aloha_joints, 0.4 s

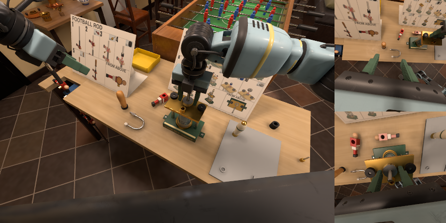R joints 109 29 -88 96 -94 90 97, 507 -114 181, 0 0 -100, -50 -87 0, 44. L joints 107 53 -65 108 -93 80 9, 543 207 324, 35 -36 -87, -71 -71 0, 60. Torso joints 429. Base. Camera 175 -7 581, 58 -6 -81, -10 -100 0
[1.870, 0.922, -1.135, 1.891, -1.620, 1.398, 0.165, 0.54, 1.910, 0.503, -1.535, 1.681, -1.643, 1.577, 1.696, 0.40, 0.429, 0.000, 0.000, 0.000]

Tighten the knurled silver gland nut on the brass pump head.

[1.866, 0.922, -1.136, 1.891, -1.622, 1.395, 0.164, 0.54, 1.924, 0.503, -1.559, 1.678, -1.632, 1.559, 0.924, 0.40, 0.430, 0.000, 0.000, 0.000]
